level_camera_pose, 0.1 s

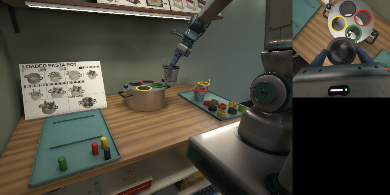R 141 149 824, -43 89 15, 33 0 94, 89. Base. Camera 1308, 1 38 93, 100 -2 0
R535537456457589515533500594089 B500500500

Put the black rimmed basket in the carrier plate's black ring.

R525540459454588508517500599079
